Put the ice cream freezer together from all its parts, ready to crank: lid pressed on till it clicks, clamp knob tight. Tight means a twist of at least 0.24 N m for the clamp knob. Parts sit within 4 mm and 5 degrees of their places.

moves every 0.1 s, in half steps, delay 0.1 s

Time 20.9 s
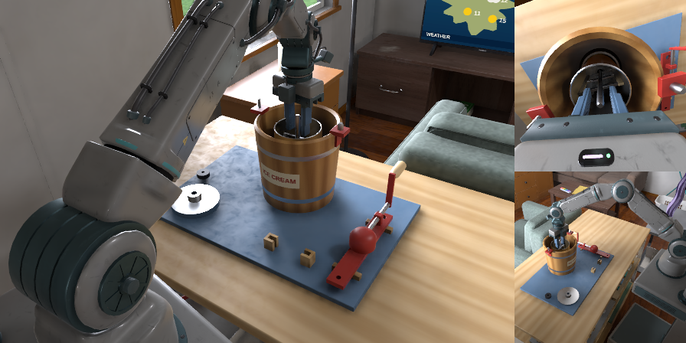C534 R519631484501600500570500429035e495536407

R500458500
R496430499e499474483
R490414497
R473424494499500502505
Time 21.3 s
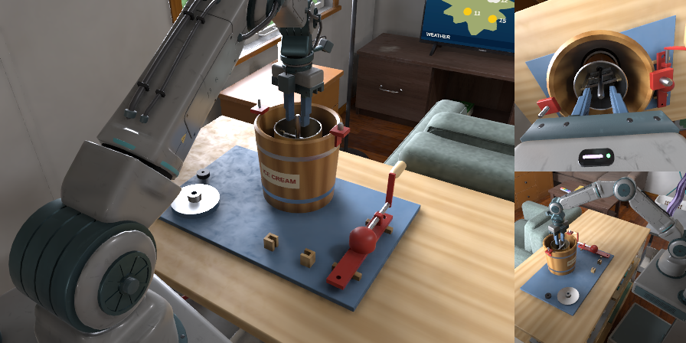C534 R518623484501600500570500429035e494532405

R443454490
R420488487498500499504
R406514487
R402530486500500500505
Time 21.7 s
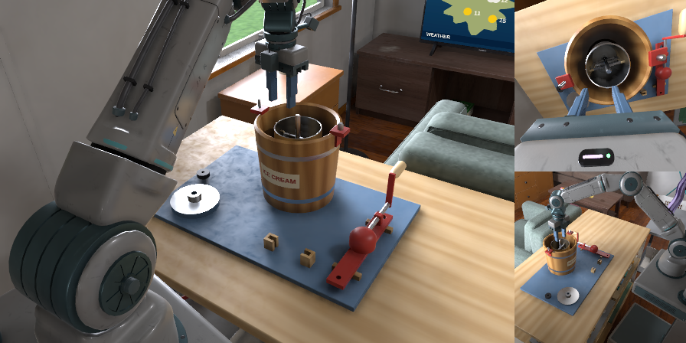C534 R505613482501600500570500429044e486523401

R403534484
R407534484500500500504
R406534486
R406538486499500502505
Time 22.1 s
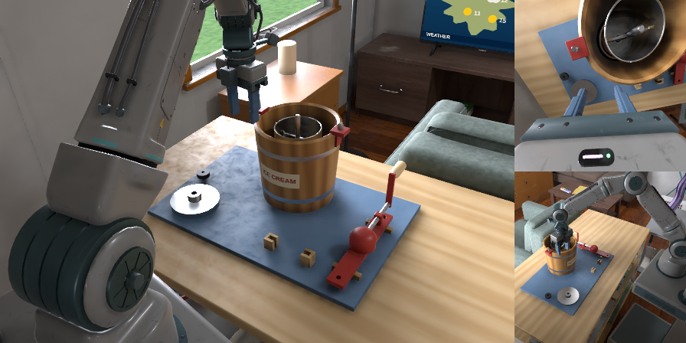C534 R484620479501600500570500429053e478519402

R408546486
R417556486500500500504
R427568487
R438580491
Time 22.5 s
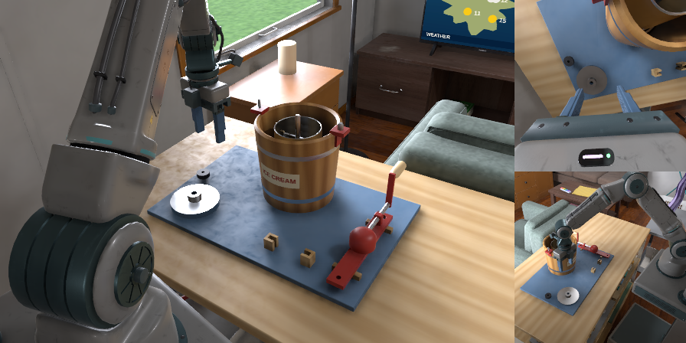C534 R467629477500600500570500429062e472520404

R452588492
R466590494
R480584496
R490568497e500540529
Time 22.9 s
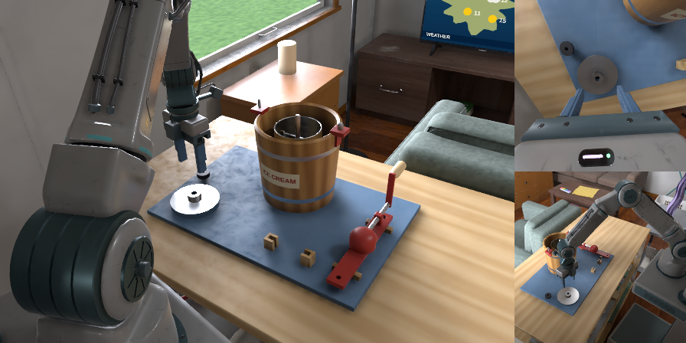C534 R455650475500600500571500429062e465531414

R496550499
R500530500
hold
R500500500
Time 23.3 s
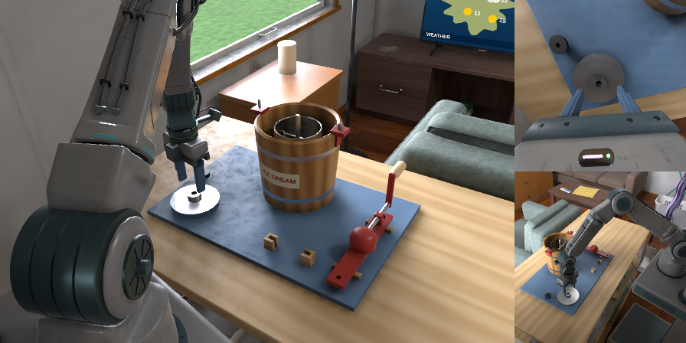C534 R455660475500600500571500429062e466535417

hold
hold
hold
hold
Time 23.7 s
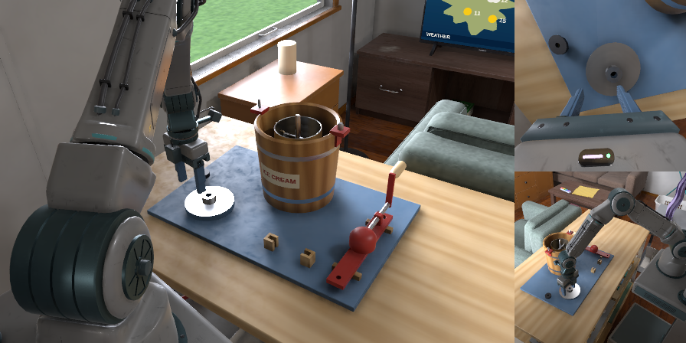C534 R454660475500600500571500429062e466535417

hold
R506470500
R518442497
R549446487
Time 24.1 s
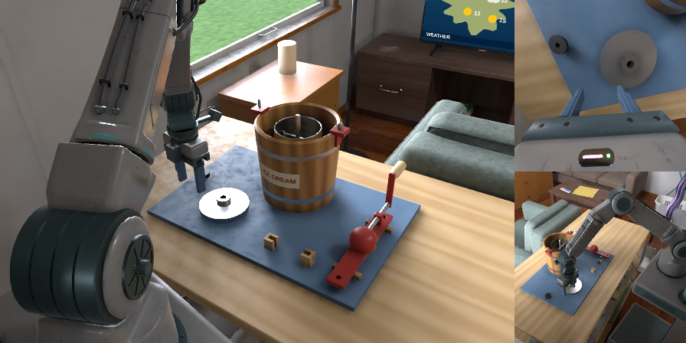C534 R455655475500600501571500429062e467531414

R576474480
R577512485
R560542488498502499500
R534550491
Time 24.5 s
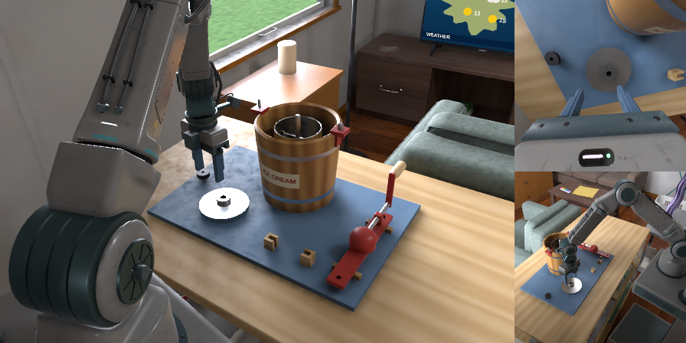C534 R468651472500600501571500429062e474529411

R511540497500500500500
R501522498
hold
R500500500
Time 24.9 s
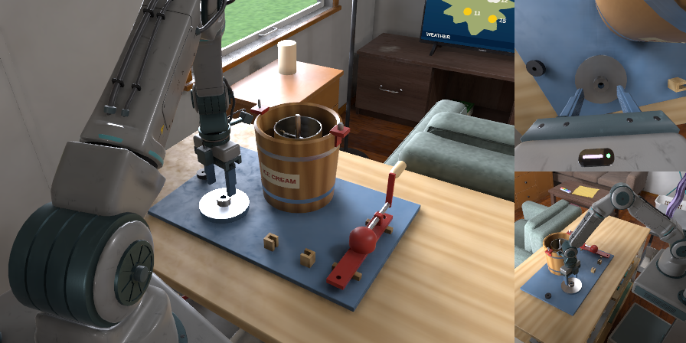C534 R472660471500600500570500429062e476534414

hold
R500504500
R502524499
R504546499
R504548499502502499500
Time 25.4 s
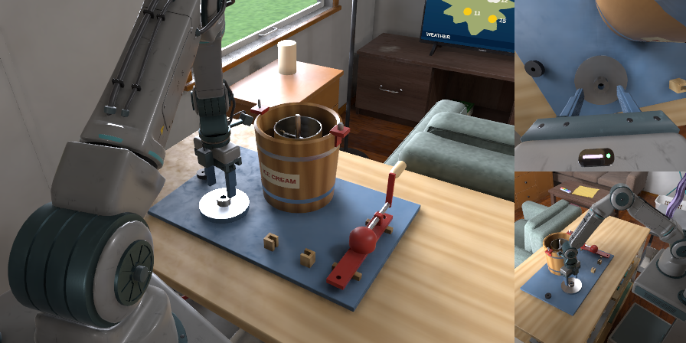C534 R473663471500600500570500429062e476537416

R502538501
R500518500500500500500
R500506500
hold
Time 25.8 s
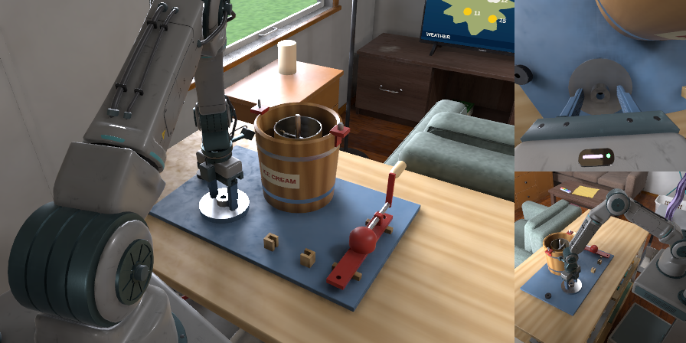C534 R473670471501600500570500428061e476540418

R501500498500500500460
R501500498500500500460
R501500498500500500460
R500502500500500500490
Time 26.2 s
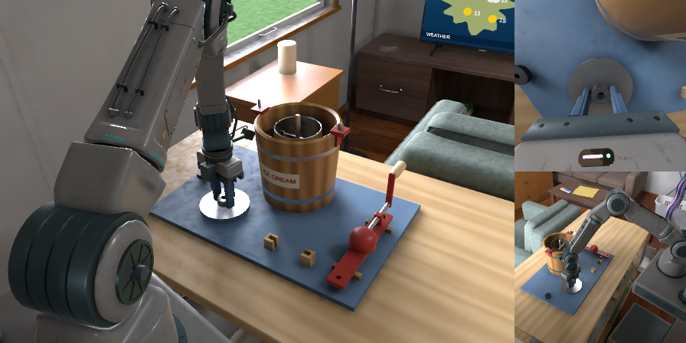C534 R473670471501600501570500428033e476540418

R500500500500500500490
R500500500500500500490
hold
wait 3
R500470500
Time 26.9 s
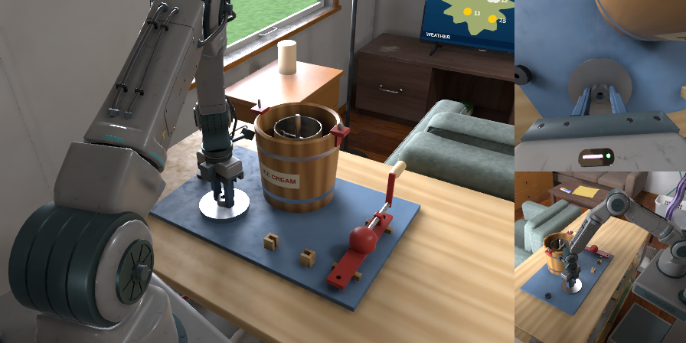C534 R473670471501600500570500428033e476540418

R500438500
R500412500
R501400498e508440457
R501394498
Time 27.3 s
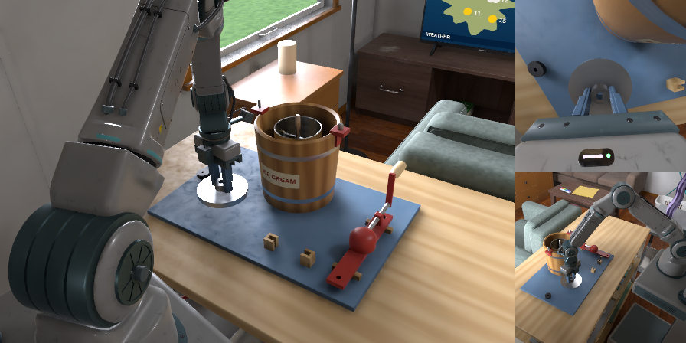C534 R473656471501600501570500428033e475533413

R502394499
R502396501
R506396502
R519398506
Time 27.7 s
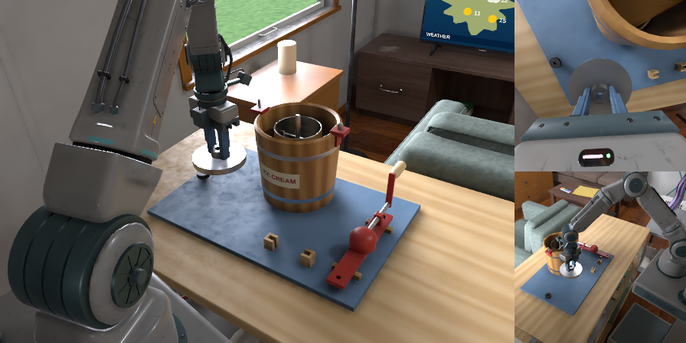C534 R474630471501600501570500428033e475517401

R535404510
R556418516
R571430522
R585446524
